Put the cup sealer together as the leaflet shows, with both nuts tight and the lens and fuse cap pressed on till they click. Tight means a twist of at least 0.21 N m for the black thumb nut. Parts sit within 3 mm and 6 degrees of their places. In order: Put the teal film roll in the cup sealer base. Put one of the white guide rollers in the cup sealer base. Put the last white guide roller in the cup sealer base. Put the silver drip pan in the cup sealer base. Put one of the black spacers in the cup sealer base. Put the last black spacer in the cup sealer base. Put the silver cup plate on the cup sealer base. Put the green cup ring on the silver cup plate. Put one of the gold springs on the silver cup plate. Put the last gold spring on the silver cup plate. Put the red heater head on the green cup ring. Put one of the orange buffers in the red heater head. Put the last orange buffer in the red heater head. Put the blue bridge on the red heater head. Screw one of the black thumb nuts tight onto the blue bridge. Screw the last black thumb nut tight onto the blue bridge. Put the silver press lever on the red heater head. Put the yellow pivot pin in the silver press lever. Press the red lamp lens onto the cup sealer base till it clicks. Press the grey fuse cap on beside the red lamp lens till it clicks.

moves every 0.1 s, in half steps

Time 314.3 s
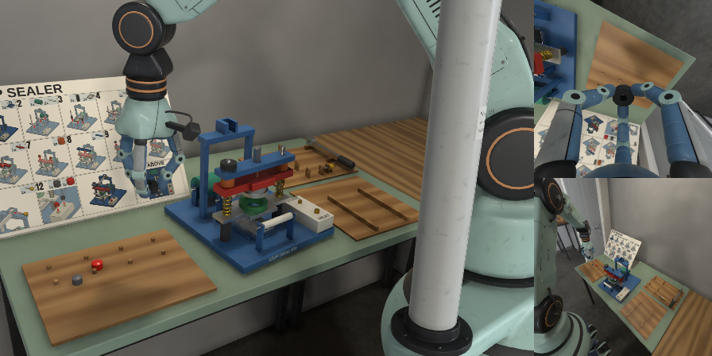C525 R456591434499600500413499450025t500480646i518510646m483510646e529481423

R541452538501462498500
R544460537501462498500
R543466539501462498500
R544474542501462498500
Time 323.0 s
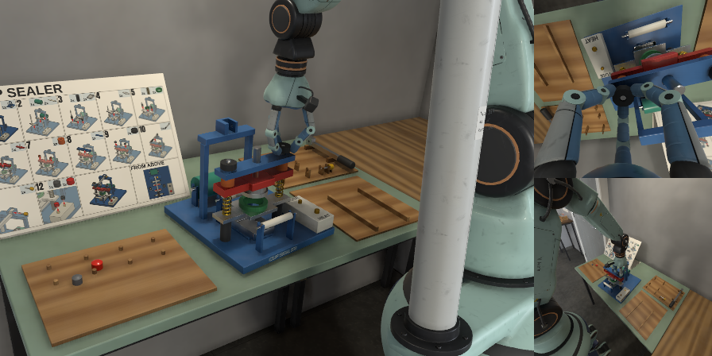C525 R513593488500600500401500516025t500480646i518510646m483510646e555472439

R498502499500596500500
R498502499500596500500
R498502499499596502500
R498502499499596502500
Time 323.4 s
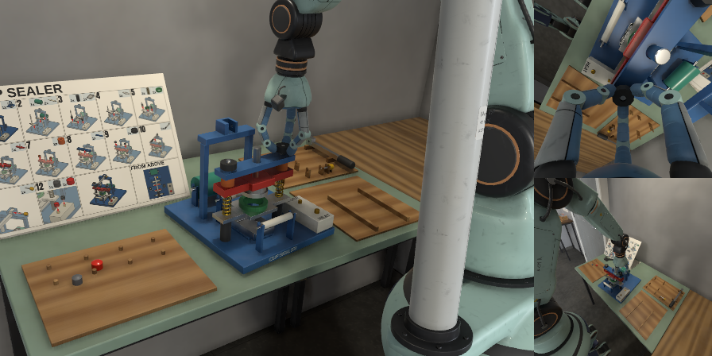C525 R513593488500600500436500577025t500480646i518510646m483510646e555472439

R498502499500598500500
R498502499500598500500
R498502499500594500500
R498502499500596500500
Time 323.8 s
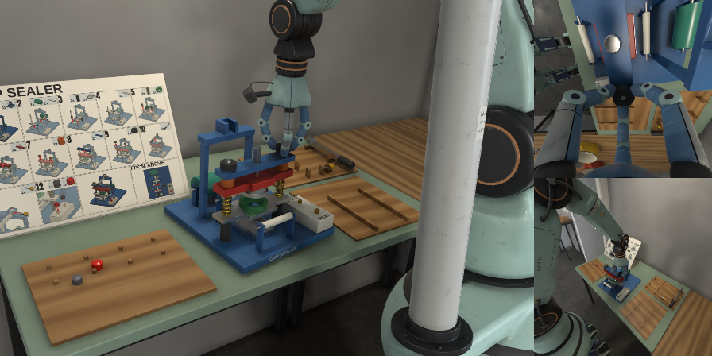C525 R513593487500600500503500600025t500480646i518510646m483511646e555472439

R498502499500596500500
R498502499499598502500
R498502499499596502500
R497502501500596500500
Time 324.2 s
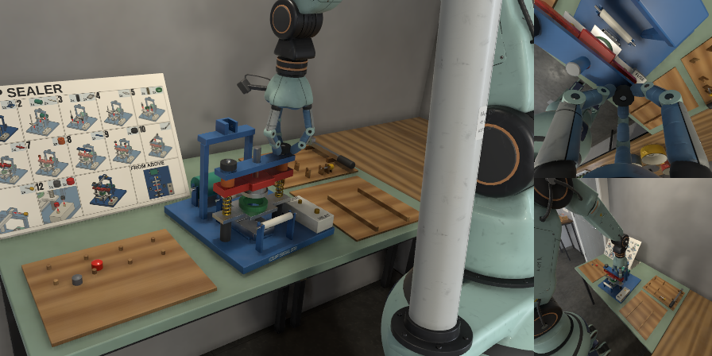C525 R513593487500600500569501572025t500480646i518510646m483511646e555472439

R497502501500596500500
R497502501500596500500
R497502501500598500500
R497502501500596500500
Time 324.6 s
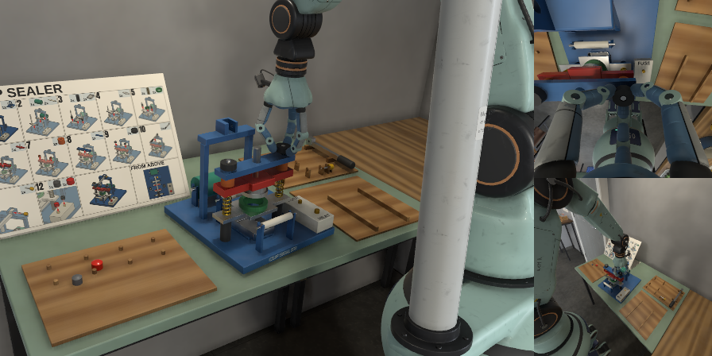C525 R513593487500600500600500509025t500480646i518510646m483511646e555472439

R499502502500594500500
R499502502500594500500
R499502502500576500500
R499502502500554500500
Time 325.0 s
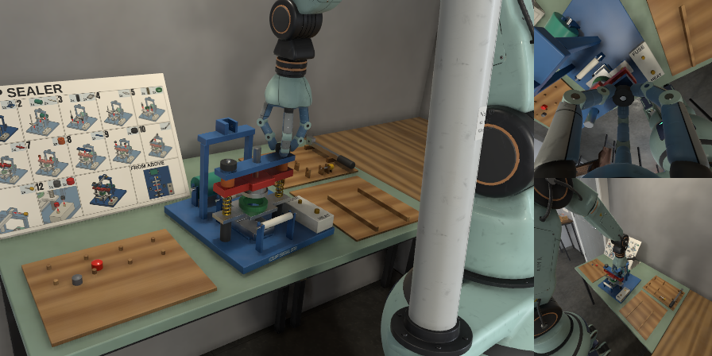C525 R513593487499600500586500449025t500480646i518510646m483511646e555472439

R500502500501530498500
hold
Rm514491493
hold
Rt500510495i488493494m511493495
Rt500503499i496498499m504498499
Rt500499500i501500500m499501500
Rt500497500i503501500m497502500
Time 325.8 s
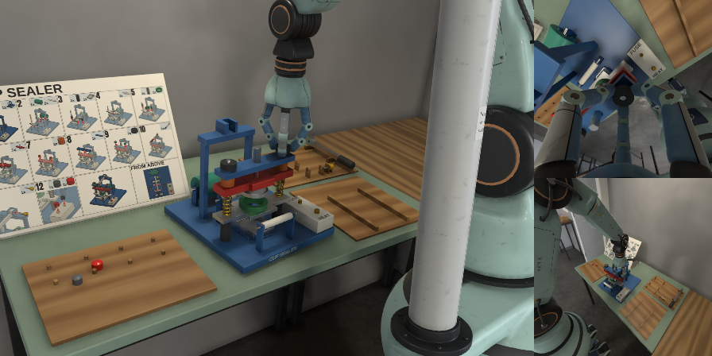C525 R512593487500600500581500442027t500479646i519511646m482511647e555472439

Rt500495500i504502500m496503500
Rt500493500i506504500m493504500
Ri504503500m495503500
hold
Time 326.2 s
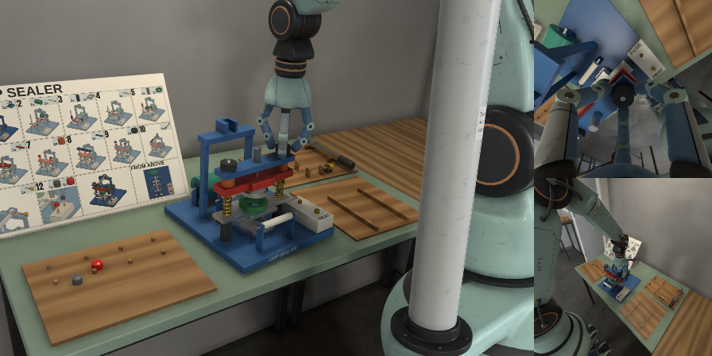C525 R513594487500600500581500442040t500472646i524514646m476514646e555472439

R500500500500496500500m499500500
R499500502500478500500
R499500502500456500500
R500500500500430500500
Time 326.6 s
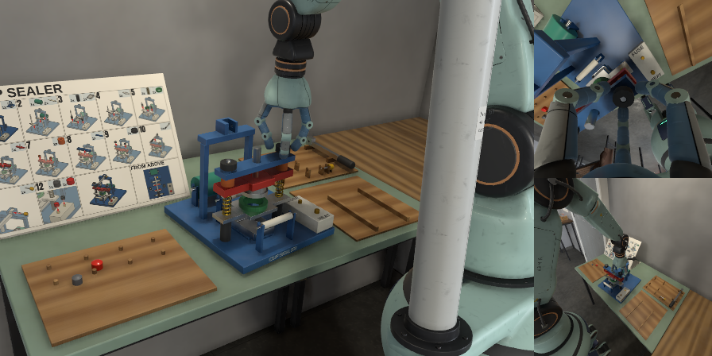C525 R512594487500600500590500456042t500471646i525514646m475515646e555472439

R500500500500408500500
R500500500500398500500
R500500500500398500500
R500500500500398500500
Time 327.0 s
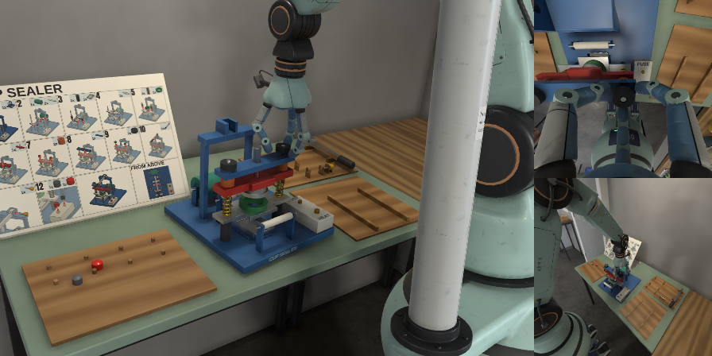C525 R512594487500600500596500527042t500471646i525514646m475515646e555472439

R500500500500398500500
R500500500500398500500
R500500500500398500500
R500498500500400500500
